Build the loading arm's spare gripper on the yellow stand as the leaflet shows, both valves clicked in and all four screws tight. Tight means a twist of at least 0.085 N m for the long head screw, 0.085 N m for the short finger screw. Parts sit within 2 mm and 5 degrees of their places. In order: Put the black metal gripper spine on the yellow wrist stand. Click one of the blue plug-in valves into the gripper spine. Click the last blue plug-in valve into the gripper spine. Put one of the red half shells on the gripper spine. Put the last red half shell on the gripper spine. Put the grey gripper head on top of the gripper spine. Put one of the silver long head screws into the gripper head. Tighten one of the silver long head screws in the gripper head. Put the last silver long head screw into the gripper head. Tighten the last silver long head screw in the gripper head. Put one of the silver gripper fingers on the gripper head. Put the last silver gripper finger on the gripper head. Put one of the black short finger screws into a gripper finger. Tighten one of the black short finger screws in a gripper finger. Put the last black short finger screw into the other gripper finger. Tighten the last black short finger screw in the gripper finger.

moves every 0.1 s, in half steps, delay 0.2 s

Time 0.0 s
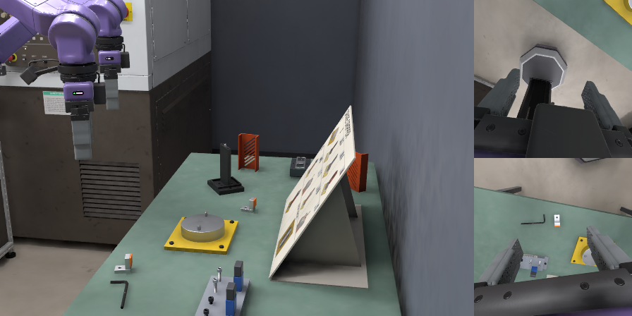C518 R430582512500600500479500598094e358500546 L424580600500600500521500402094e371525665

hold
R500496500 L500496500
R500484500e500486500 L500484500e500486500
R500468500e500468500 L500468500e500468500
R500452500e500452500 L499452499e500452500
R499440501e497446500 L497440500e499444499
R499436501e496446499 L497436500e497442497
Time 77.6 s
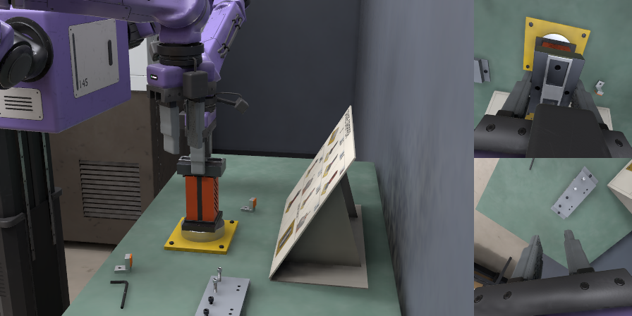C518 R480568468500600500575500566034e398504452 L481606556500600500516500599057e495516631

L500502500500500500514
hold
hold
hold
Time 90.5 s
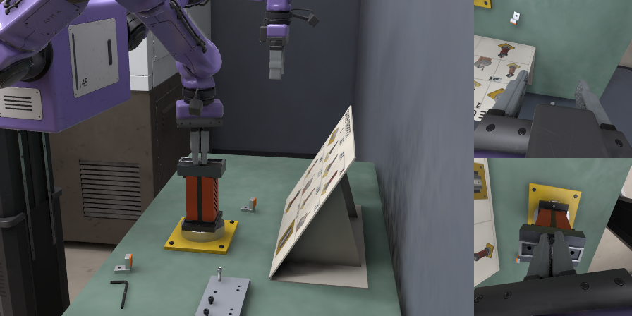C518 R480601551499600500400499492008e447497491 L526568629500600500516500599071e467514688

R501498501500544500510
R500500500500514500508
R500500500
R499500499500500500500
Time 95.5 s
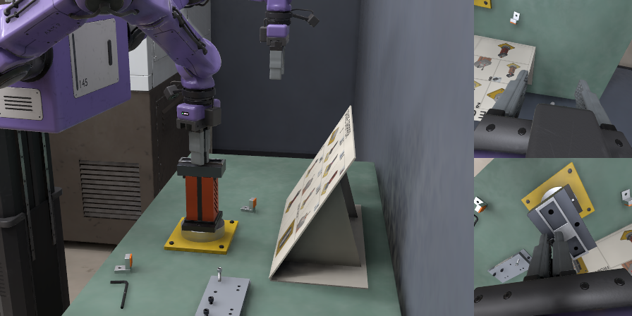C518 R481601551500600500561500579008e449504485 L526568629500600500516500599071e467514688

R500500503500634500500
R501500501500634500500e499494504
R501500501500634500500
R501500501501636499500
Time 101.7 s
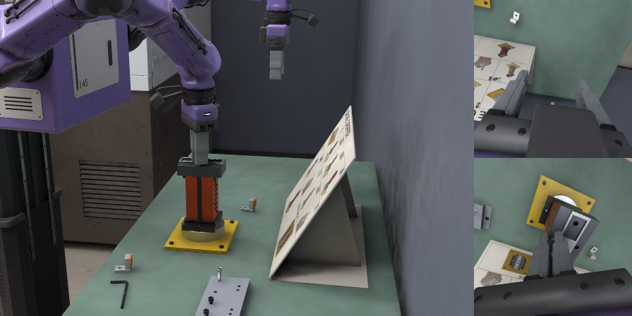C518 R481601551500600500463500593008e449505485 L526568629500600500516500599071e467514688

R500500500499626501500e500494506
R499500501500626500500
R500500500500626500500
R500500500500626500500
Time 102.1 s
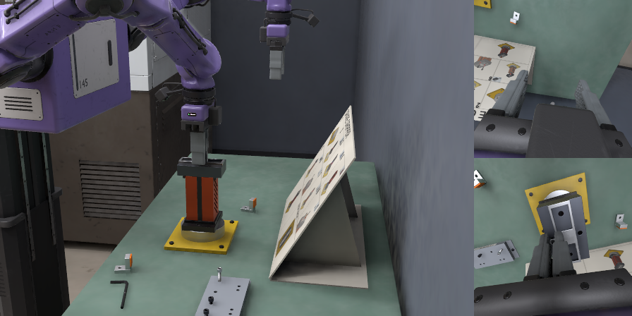C518 R481601551499600500532500595008e449505485 L526568629500600500516500599071e467514688

R500500500500626500500
R500500500500626500500
R500500500500626500500e499492507
R500500500500626500500
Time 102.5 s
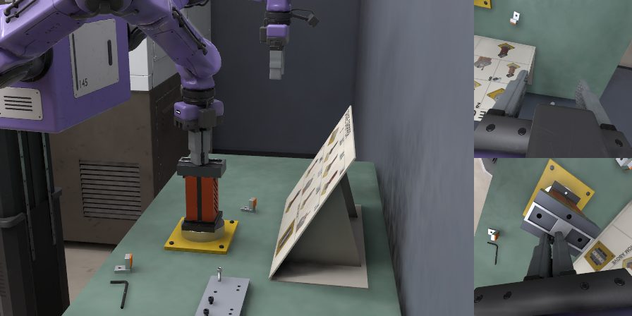C518 R480601551500600500589500546008e449504485 L526568629500600500516500599071e467514688

R501500501500626500500
R501500501500626500500
R501500501500626500500
R501500501500626500500
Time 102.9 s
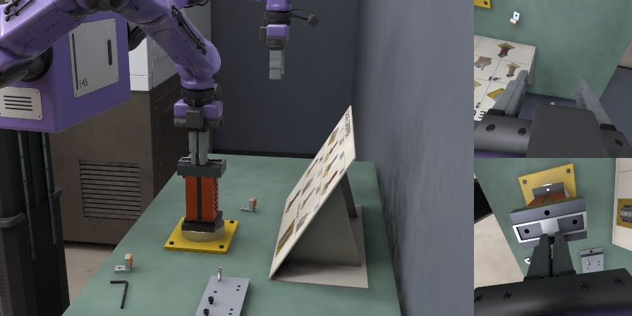C518 R480601551500600500596500472008e449503486 L526568629500600500516500599071e467514688

R500500500499626501500e498492509
R500500500499626501500
R500500500500626500500
R500500500499626499500
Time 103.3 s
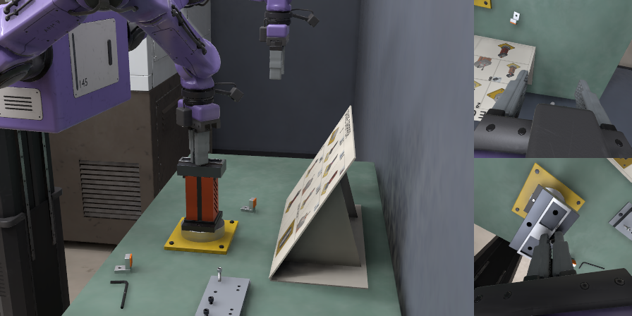C518 R480601551500600501550501414008e449503487 L526568629500600500516500599071e467514688

R500500500499626499500
R500500500499626501500
R500500500500626500500e498490509
R500500500500626500500
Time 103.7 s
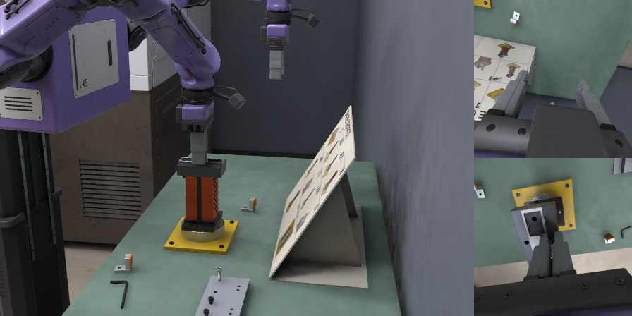C518 R480601551500600500477500403008e448501488 L526568629500600500516500599071e467514688

R500500500500626500500
R500500500500618500500
R500500500500582500500
R500500500500542500508
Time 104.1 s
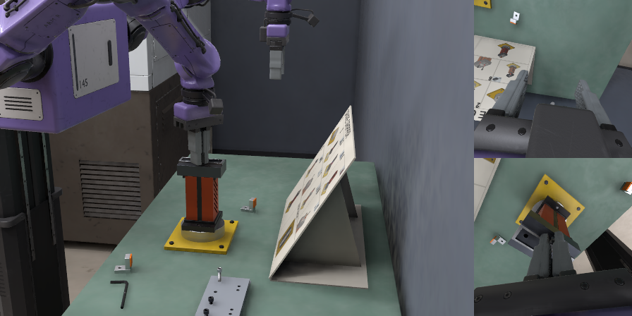C518 R480601551500600500416500446008e448500489 L526568629500600500516500599071e467514688

hold
hold
hold
hold
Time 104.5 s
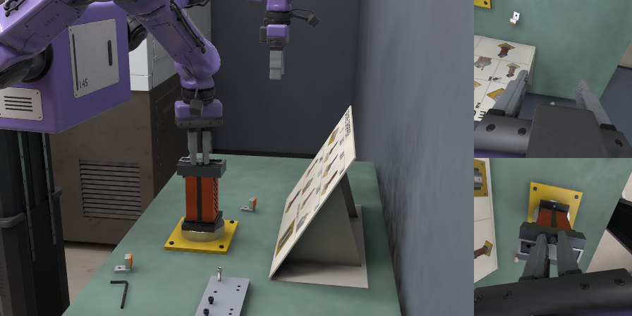C518 R480601551500600500402500479016e448499489 L526568629500600500516500599071e467514688

hold
R500500500500456500500e500498500
R500498500500412500500
R500498500500378500500
R500498500500370500500
R500498500500368500500
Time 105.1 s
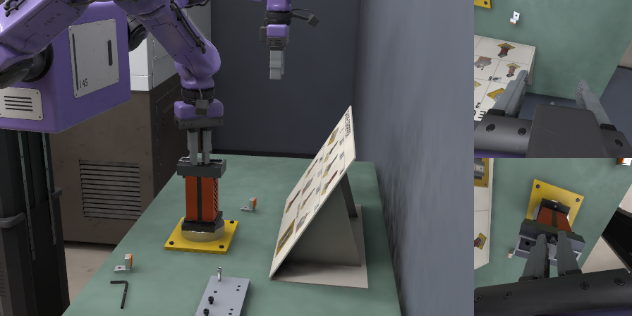C518 R480601551500600500409500459016e448499489 L526568629500600500516500599071e467514688

R500498500500368500500
R500500500500368500500e501504496
R500500500500368500500
R500500500500368500500
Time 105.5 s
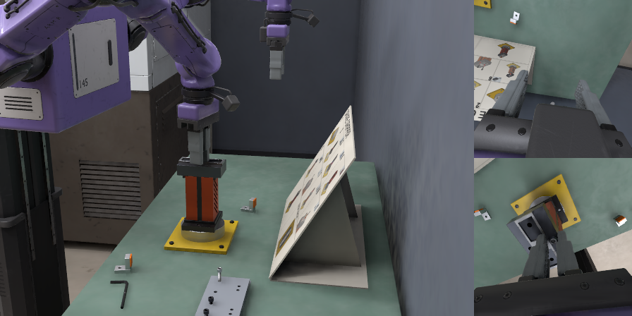C518 R480601551500600500465500406016e448501488 L526568629500600500516500599071e467514688

R500500500500368500500
R500500500500368500500
R500500500501368499500
R500500500501368499500e498502496
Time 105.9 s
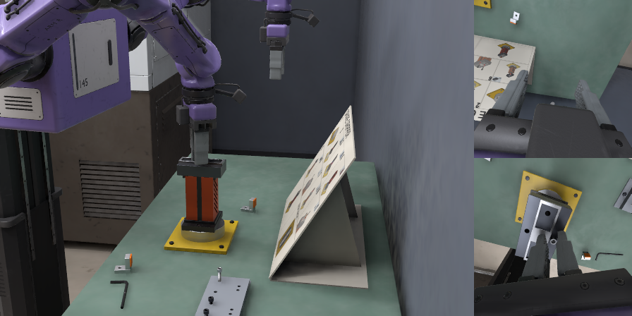C518 R480601551500600500543500410016e449502487 L526568629500600500516500599071e467514688

R499500499501368501500
R499500499500368500500
R500500500500368500500
R500500500500368500500
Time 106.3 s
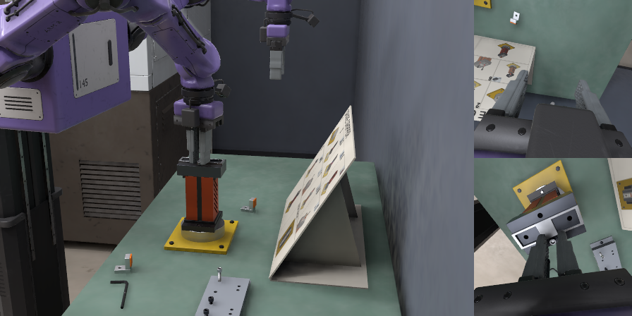C518 R480601551500600500595500468016e449503486 L526568629500600500516500599071e467514688

R500500500500368500500
R500500500500368500500e500500500
R500500500500368500500
R500500500500368500500
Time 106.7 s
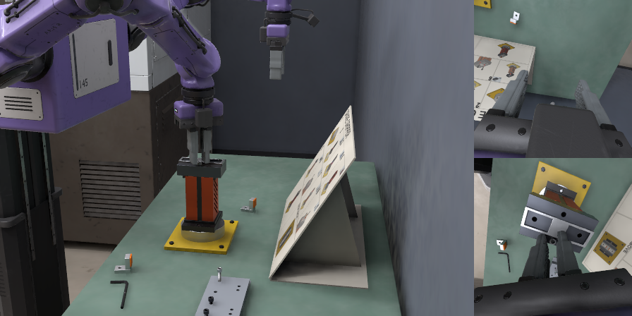C518 R480601551500600500589500545016e449504485 L526568629500600500516500599071e467514688

R500500500500368500500
R499500499500368500500
R499500499500368500500
R500502500500366500500
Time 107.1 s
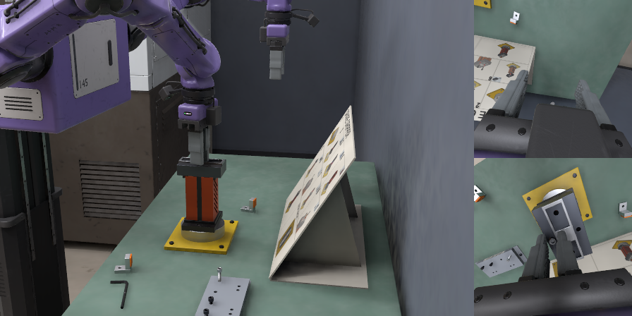C518 R480601551500600500530500596016e449505485 L526568629500600500516500599071e467514688

R500502500500374500500e502498504
R500502500500412500500
R500500500500454500500
hold
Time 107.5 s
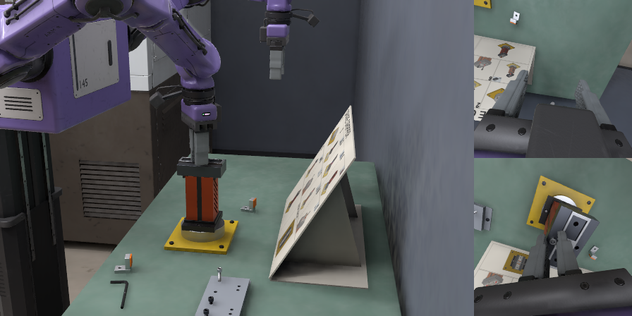C518 R480601551500600500452500588016e449505485 L526568629500600500516500599071e467514688

hold
hold
R500500500500502500497
hold
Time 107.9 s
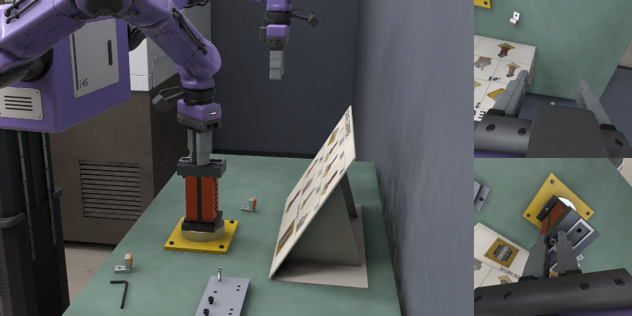C518 R480601551500600500436500576016e449505485 L526568629500600500516500599071e467514688

R500500500500500500497
hold
R500500500500500500497
hold
